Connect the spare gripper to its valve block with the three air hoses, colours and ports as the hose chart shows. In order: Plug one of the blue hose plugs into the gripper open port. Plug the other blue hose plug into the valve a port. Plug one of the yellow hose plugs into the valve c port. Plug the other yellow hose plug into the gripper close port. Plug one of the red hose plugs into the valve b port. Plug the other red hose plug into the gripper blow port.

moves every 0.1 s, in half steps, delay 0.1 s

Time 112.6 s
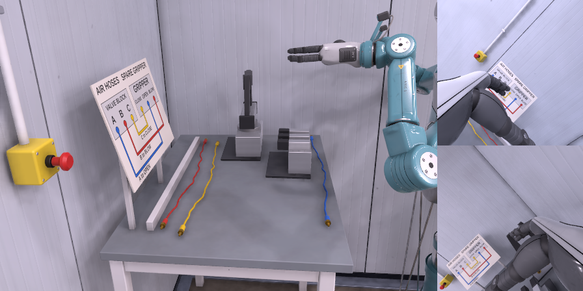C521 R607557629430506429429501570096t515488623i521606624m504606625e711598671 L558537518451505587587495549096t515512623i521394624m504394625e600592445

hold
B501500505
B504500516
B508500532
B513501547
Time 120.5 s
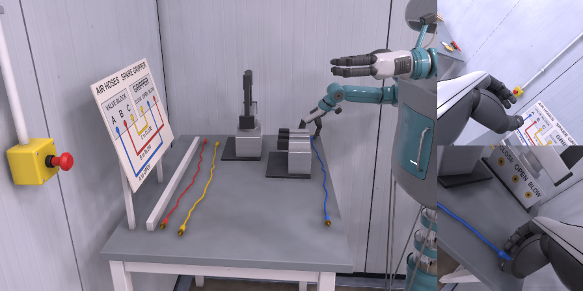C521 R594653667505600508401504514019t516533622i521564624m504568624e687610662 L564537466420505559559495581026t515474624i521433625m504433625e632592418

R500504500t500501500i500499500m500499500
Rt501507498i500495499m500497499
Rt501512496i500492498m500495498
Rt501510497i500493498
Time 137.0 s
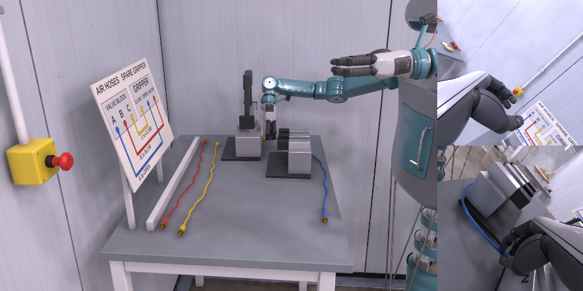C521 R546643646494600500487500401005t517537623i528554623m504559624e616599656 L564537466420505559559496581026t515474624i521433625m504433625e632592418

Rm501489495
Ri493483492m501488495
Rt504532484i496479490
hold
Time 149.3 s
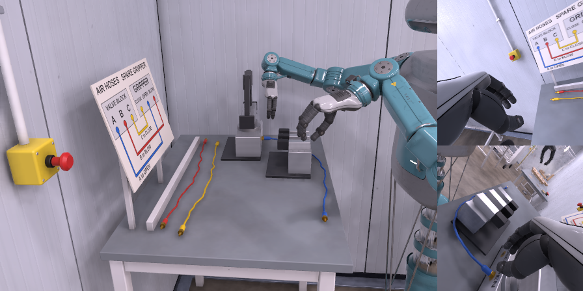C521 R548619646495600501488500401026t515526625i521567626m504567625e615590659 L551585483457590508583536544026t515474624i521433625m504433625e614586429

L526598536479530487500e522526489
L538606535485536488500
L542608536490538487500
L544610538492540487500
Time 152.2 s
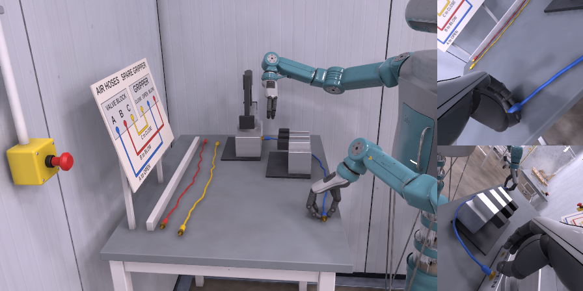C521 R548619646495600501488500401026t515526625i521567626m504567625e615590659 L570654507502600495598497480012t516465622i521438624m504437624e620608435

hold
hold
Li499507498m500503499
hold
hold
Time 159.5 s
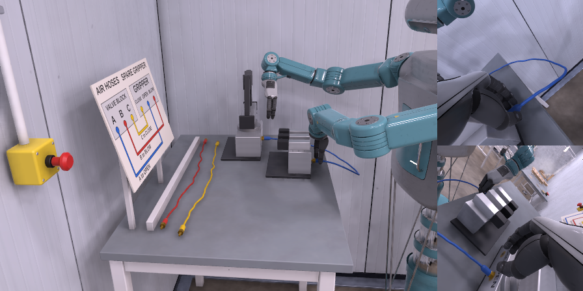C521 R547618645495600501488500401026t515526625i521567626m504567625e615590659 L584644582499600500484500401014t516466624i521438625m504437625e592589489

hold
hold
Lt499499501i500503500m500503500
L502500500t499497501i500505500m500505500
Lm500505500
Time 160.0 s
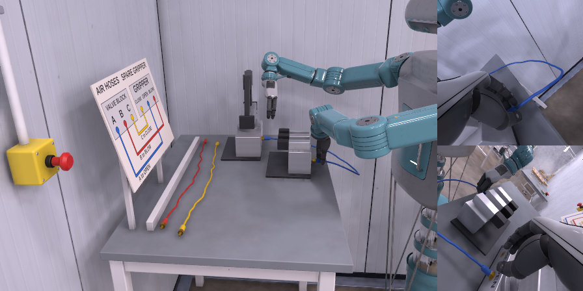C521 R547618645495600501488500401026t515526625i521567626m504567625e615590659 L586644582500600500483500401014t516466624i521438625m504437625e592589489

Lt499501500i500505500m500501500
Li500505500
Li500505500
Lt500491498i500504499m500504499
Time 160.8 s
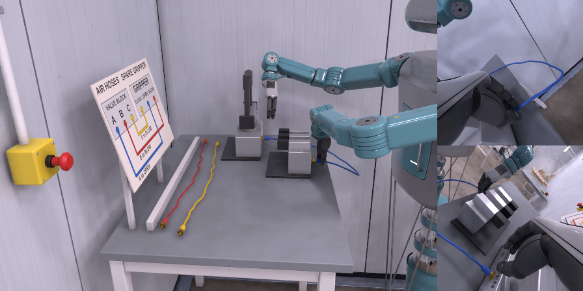C521 R548618645495600501488500401026t515526625i521567626m504567625e615590659 L586644582500600500483500401007t516464625i521444625m504440626e592589489

L494500499t502474489i499516493m500510496
L490498499502498502500
L490498499t502472488i497517493
L490498499t502469485i496518491m501512494
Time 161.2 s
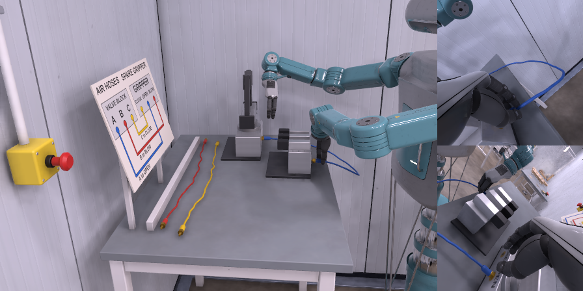C521 R548618646495600501488500401026t515526625i521567626m504567625e615590659 L586644582500600500484500401006t517463624i524445625m504440626e592589489

Lt503466483i497521490m501513494
Lt504465482i500523488m501514493
hold
hold
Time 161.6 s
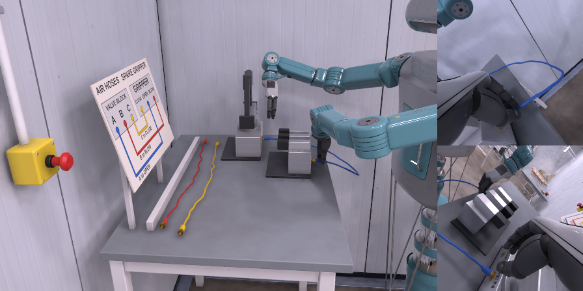C521 R548618645494600501488500401026t515526625i521567626m504567625e615590659 L586644582500600500484500401005t516462624i520444625m505440626e592589489

hold
L484500500
L478500499
L474498501499498504500
L470498500
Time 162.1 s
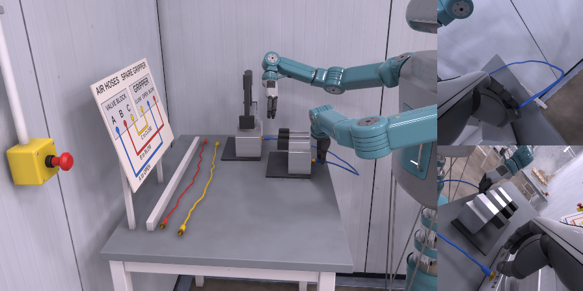C521 R548618645494600501488500401026t515526625i521567626m504567625e615590659 L586644582500600500484500401005t517462624i520444625m506440626e592589489

L468500498501496504500
L466500498
L472500498
L470500498
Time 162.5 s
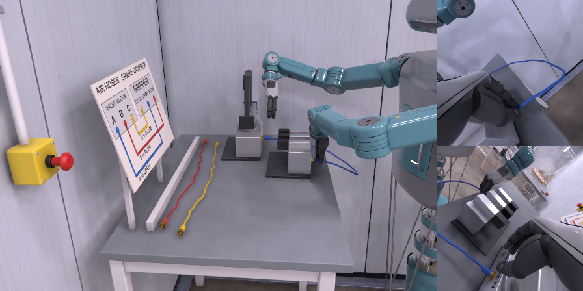C521 R548618645494600501488500401026t515526625i521567626m504567625e615590659 L584644582500600500484500401005t517462624i521444625m506440626e592589489

hold
hold
L480502497500500502500
L488500498500502500500
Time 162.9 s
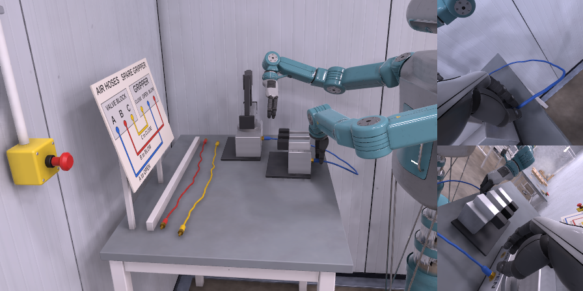C521 R548618645494600501488500401026t515526625i521567626m504567625e615590659 L584644582500600500484500401005t518462624i521444625m506440626e592589489

L500500498e498492498
L510500497
L512500498
Lt503467483
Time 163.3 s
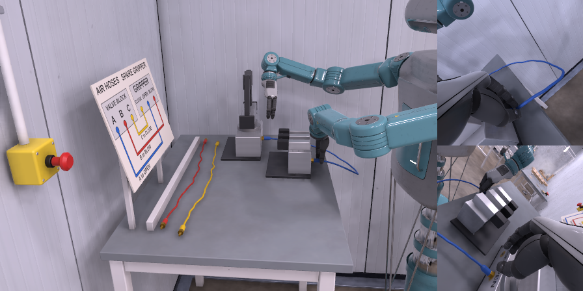C521 R547619646495600501488500401026t515526625i521567626m504567625e615590659 L585644582500600501483500401005t517462624i520444625m505440626e592588489

L506500499t502475489i500516493m499510496
L504500501t500494497i501502498m499502498
Lt499507500i501493500m499496499
L504500501t498509500i501491500m500496499
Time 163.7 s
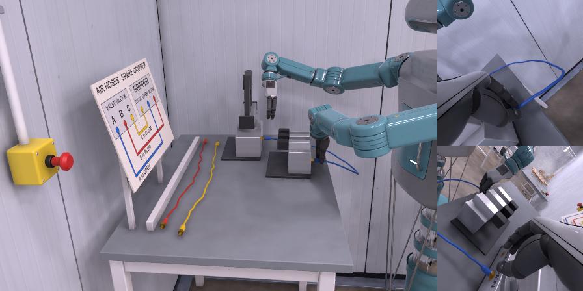C521 R547619646495600501488500401026t515526625i521567626m504567625e615590659 L585644582500600500483500401006t517463624i520443625m504439626e592588489

Lt498510501i501491501m500496500
L500500500t499505501i500496501
Lm500499500
Lt500499500i500501500
Lm500501500
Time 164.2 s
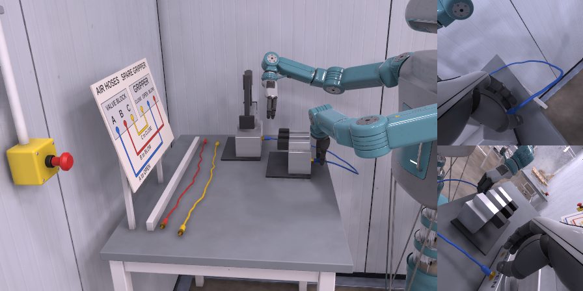C521 R547618645495600501488500401026t515526625i521567626m504567625e615590659 L585644582500600500483500401022t515472625i521435626m504435625e592588489

R500498498498502500500 L500496500t500502500i500498500m500498501
R501496494494504501500 L502490500
R500490484488508500500 L504478499m500498500
R501482474482514502500 L504464497
R501474464473520503500 L502454486502496502500
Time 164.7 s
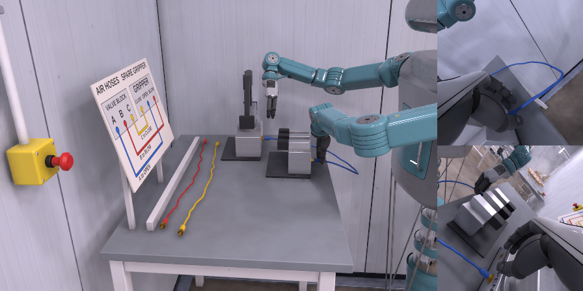C521 R548618644494600497485496401026t515526625i521567626m504567625e616591659 L586642582500600501483501401025t515473625i521433626m504433626e592587488

R502468456465526504500 L498452471505490505500
R502464450461528505500 L488462450509482509500
R505464446459530505500 L479476429512474514500
R505466446459530505500 L471492410514468518500
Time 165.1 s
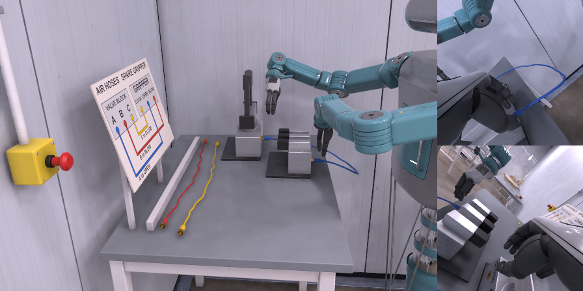C521 R548611634489597476469474409026t515526625i521567626m504567625e622596662 L585632577496600504490503401025t515473625i521433626m504433625e590583480

R505466446459530505500 L467502399518464520500
R505464446459530505500 L465506393520462521500
R505466446459530505500 L466506391519462523500
R505466444459528507500 L463508392519462523500
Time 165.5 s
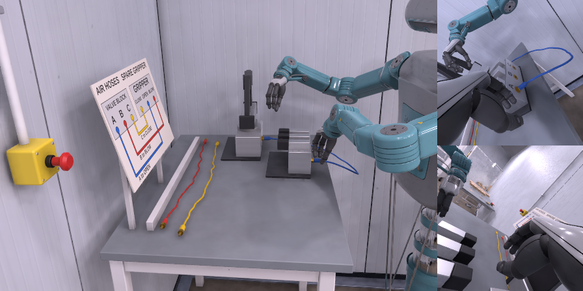C521 R548603622478586453452449429027t515526625i521567626m504567625e632603664 L578632557480597513514516402025t515473625i521433626m504433625e596585455

R503466444459528507500 L461510392517462522500
R503468444459530505500 L461510392517460522500e586538412
R505468446459530505500e540534489 L461508392519460523500
R505468444459530505500 L463508392519460523500
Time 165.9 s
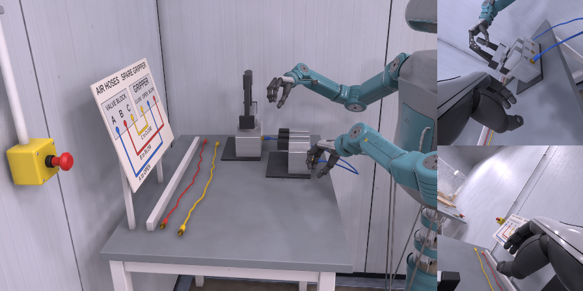C521 R548596610464569437442430458027t515526625i521567626m504567625e641612662 L569633534461590518536533413025t515473625i521433626m504433625e613594434

R503468444459530505500 L463510392517462522500
R503468442461528505500e517534478 L461510396516462520500
R507468442461526507500e502572434 L461508398516462516500
R507468442461526507500e490608376 L461508398515460512500
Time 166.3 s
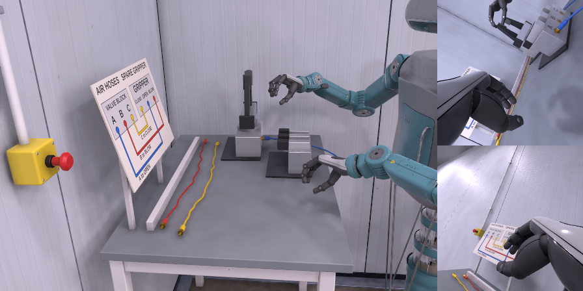C521 R549588598448548430439421491027t515526625i521567626m504567625e646618659 L561634512443581516552550430025t515473625i521433626m504433625e632601422

R503468444461530505500 L457508394513460508500
R501468446463530503500 L456508389514458504500
R502474452467526504500e493556338 L456508387514458502500
R503480462473520503500e499530379 L456506387514458500500
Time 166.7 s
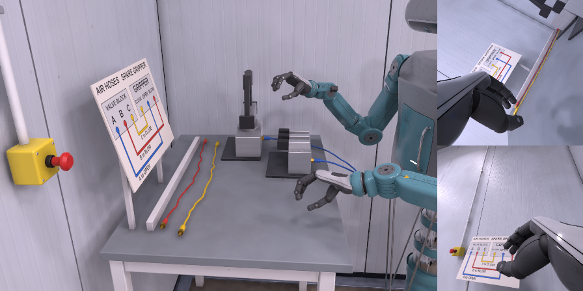C521 R549581586432526431444421525027t515526625i521567626m504567625e644639628 L552636490436576507565559453025t515473625i521433626m504433625e643602418

R501486476482514502500e502514422 L456506389514458500500
R500490486490508501500e502504456 L456506389514456500500
Re500500482 L456506389514458500500
L456506389514458500500
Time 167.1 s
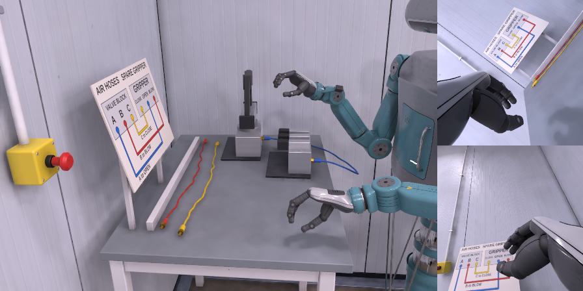C521 R549577581425516436448425542027t515526625i521567626m504567625e644643610 L543637466436577495576562481025t515473625i521433626m504433625e647602416

L456506389512458500500e487504504
L457506396512460500500e483504506
R500500500 L463506409510466499500
L471504430508472499500
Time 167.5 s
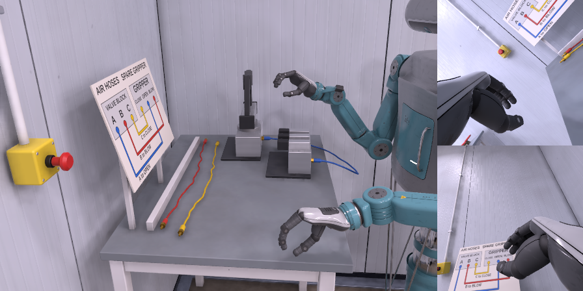C521 R549577581425516436448426542027t515526625i521567626m504567625e644643609 L534638443439578485578562510025t515473625i521433626m504433625e645602417

L482502453506482501500
L489500472504490501500
hold
L498498498500498500500
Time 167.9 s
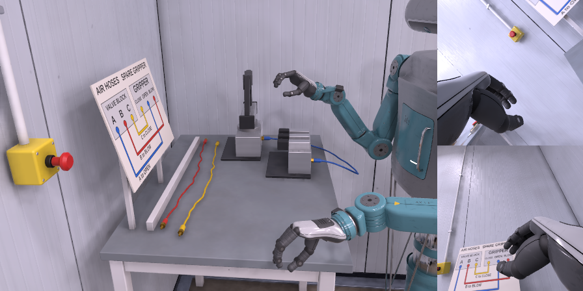C521 R549577581425516436449425542027t515526625i521567626m504567625e644643609 L530639432442579480575561524025t515473625i521433626m504433625e643604419

hold
hold
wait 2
B500501498
B502505489
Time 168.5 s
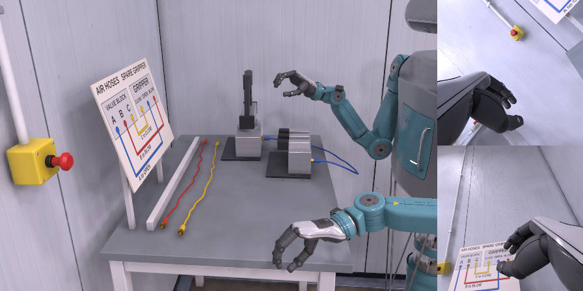C521 R549577581425516436449425542027t515526625i521567626m504567625e644643609 L530639431442579480575561524025t515473625i521433626m504433625e643604419

B504511475
L498502498 B507518460
B509523448
B511527438
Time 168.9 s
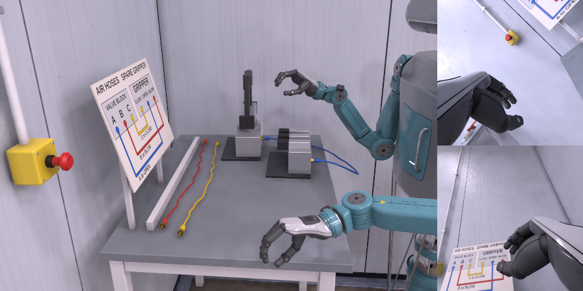C521 R551577585420516441452425546027t515526625i521567626m504567625e647643607 L521639438441579484577561519025t515473625i521433626m504433625e632604417

B512530432
B513531428
B513531428
B513530431
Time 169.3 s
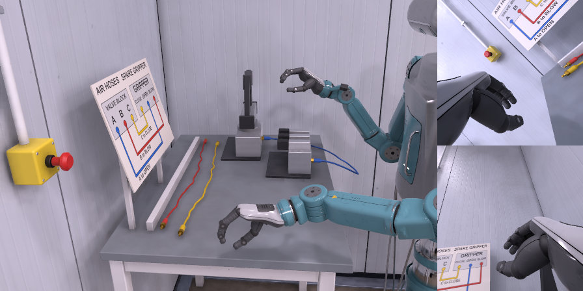C521 R557577597410516459462425554027t515526625i521567626m504567625e655643599 L497639459439579496579561503025t515473625i521433626m504433625e603604416

B512527437
B510523446
B507518458
B504513472
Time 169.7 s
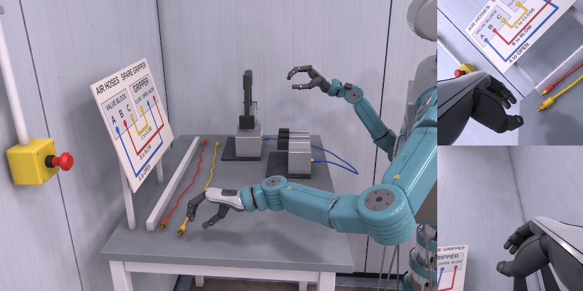C521 R564577608404516477473425561027t515526625i521567626m504567625e661643591 L479639483439579508578561488025t515473625i521433626m504433625e574604421

B502506486
hold
hold
hold
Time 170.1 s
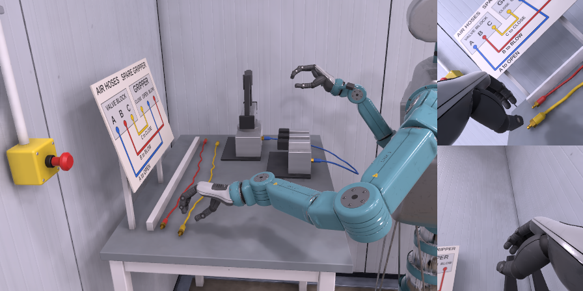C521 R566577610403516482476425562027t515526625i521567626m504567625e662643588 L475639491440579511577561484025t515473625i521433626m504433625e567604424

hold
hold
hold
L498502502499500494500
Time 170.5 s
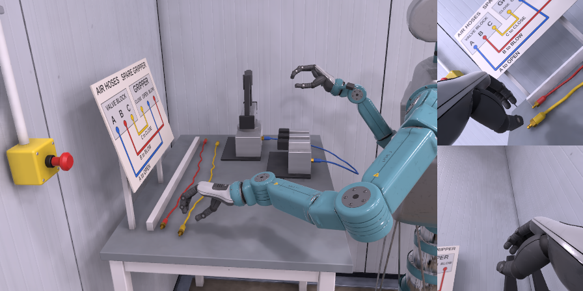C521 R566577610403516482476425562027t515526625i521567626m504567625e663643588 L475639491440579511577561484025t515473625i521433626m504433625e567604424

L492506503498498488500
L485510508495496477500
L480514512492496467500
L476516513491494459500
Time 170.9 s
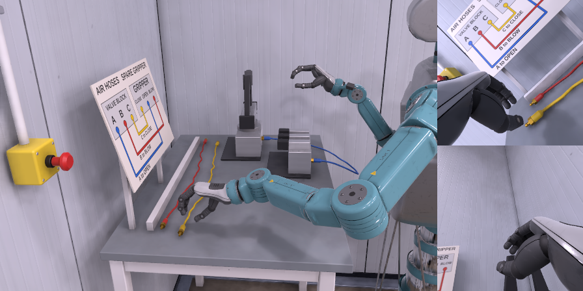C521 R566577610403516482476425562027t515526625i521567626m504567625e662643588 L474640491447584509582554484025t515473625i521433626m504433625e565603426

L474520515492494453500
L472520517490494450500
L472520517490494452500
L476524517491494459500
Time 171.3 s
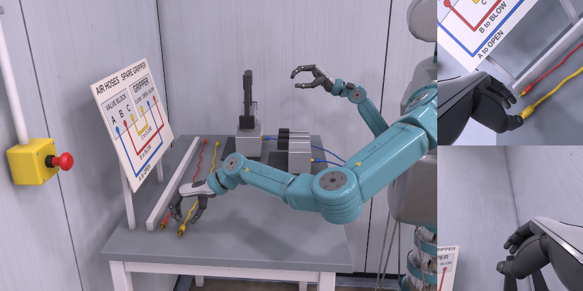C521 R566577610403516482476425562027t515526625i521567626m504567625e662643588 L469645494476597501596524485025t515473625i521433626m504433625e556600437

L480526514492496465500
L489528509495498477500
L494528503498498488500t500498500i500502500m500502500
L498524500
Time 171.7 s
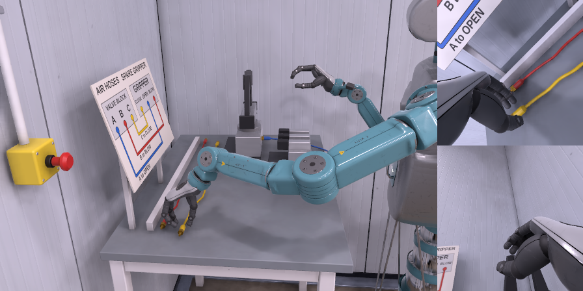C521 R566577611403516482476425562027t515526625i521567626m504567625e662643588 L466650497501600496599499487025t515473625i521433626m504433625e549597453

L500516500t500495500i500504500m500503500
L500510500t500494500i500507500m500505500
Lt500494500m500505500
Lt500494499i500507499m500505500
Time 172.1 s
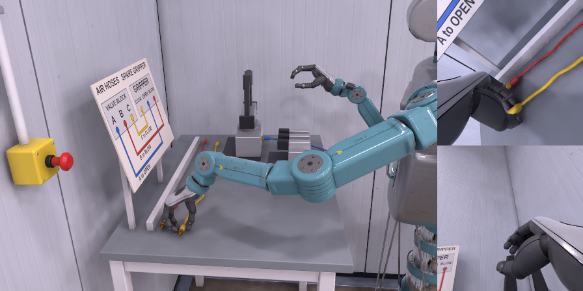C521 R566577610403516482476425562027t515526625i521567626m504567625e662643588 L466654497503600496599497488018t515469625i521437626m504436625e549598455

Lt500496500i500508499m500505500
Lt500496499i500504499m500501500
Lt501490497i500507498m500502499
Lt502483494i499509496m500503498
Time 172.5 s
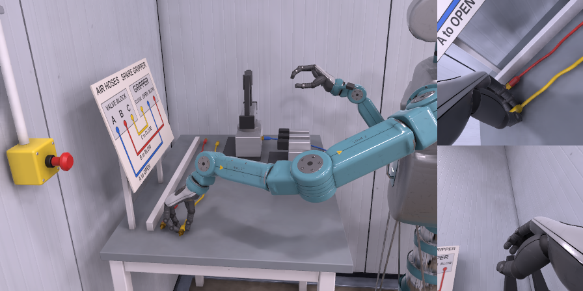C521 R566577610403516482476425562027t515526625i521567626m504567625e663643588 L466654497502600496599497488012t515468625i521441626m504440626e549598455

Lt502482494i499511496m500505498
Li499513495m500506497
hold
hold
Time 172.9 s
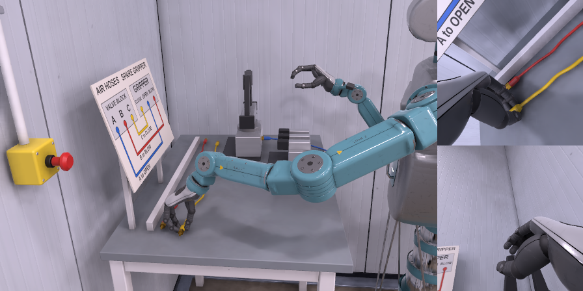C521 R566577611403516482476425562027t515526625i521567626m504567625e663643588 L466654497503600496599497488010t515465624i521441626m504440625e549598455

L500494498
L502484498498502500500
L508460499500506502500
L520440499499510506500
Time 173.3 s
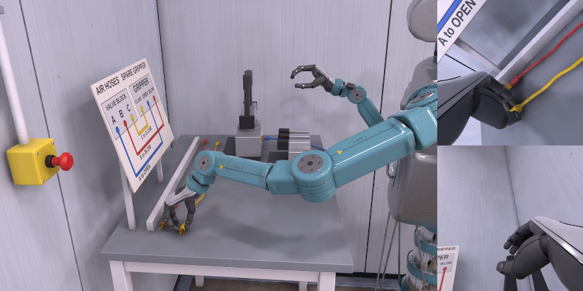C521 R566577610403516482476425562027t515526625i521567626m504567625e662643588 L466652497503600495599497487010t515465625i521441626m504440625e549598454

L537416497497520510500e509472433
L551400494494528513500e514464419
L565388494494536515500e521458414
L573384493496540518500
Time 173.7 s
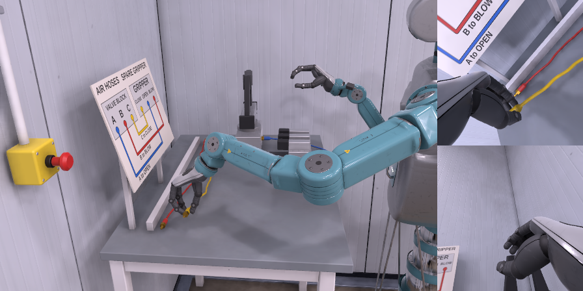C521 R566577610403516482476425562027t515526625i521567626m504567625e662643588 L472636496495600493597503475009t515465625i521441626m504441625e551593442

L578382492493544519500
L578382492493544519500
L577380494493544519500
L577380494493544519500
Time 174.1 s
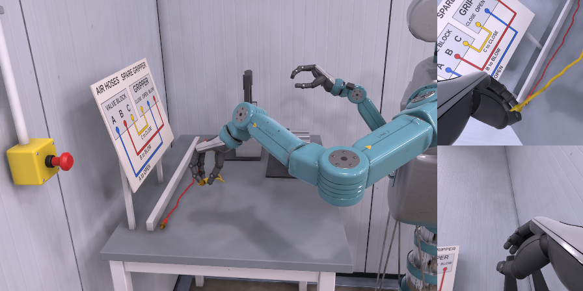C521 R566577610403516482476425562027t515526625i521567626m504567625e663643588 L487612495478597493584515447009t515465625i521441626m504441625e557584425

L578382492493544519500
L576380492495544520500
L576380492495544520500
L578380492493544521500
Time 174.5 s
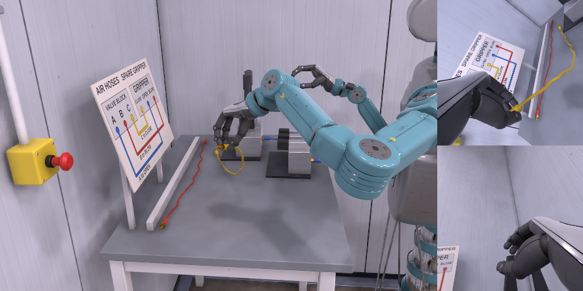C521 R566577610403516482476425562027t515526625i521567626m504567625e663643588 L503588493463593497561522424009t515465625i521441626m504441625e564575415

L576382492493544521500
L574384491493542519500
L566396492496538518500
L555412493496532514500
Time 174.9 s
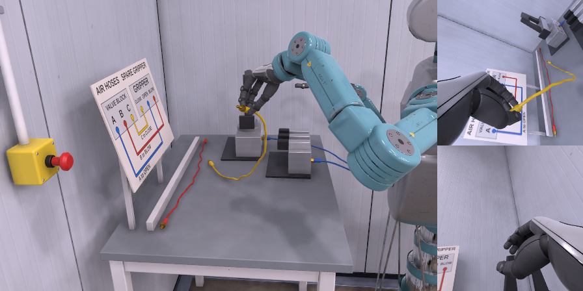C521 R566577610403516482476425562027t515526625i521567626m504567625e663643588 L518564492449586506532525409009t515465625i521441626m504441625e568569411

L539438495497524510500e489486507
L525460497497516506500
L510482499
hold
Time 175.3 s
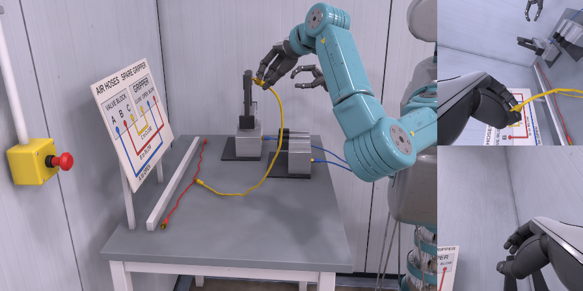C521 R566577610403516482476425562027t515526625i521567626m504567625e663643588 L527550491444582513513525404009t515465625i521441626m504441625e567566413

hold
hold
hold
hold
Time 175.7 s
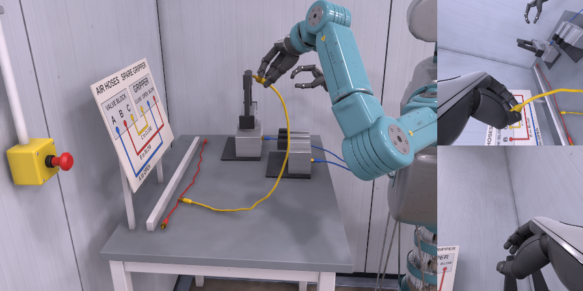C521 R566577610403516482476425562027t515526625i521567626m504567625e662643588 L527549491444582514512525404009t515465625i521441626m504441625e566566413

B500499500
B497494503
L502498500 B491483507
B485471511
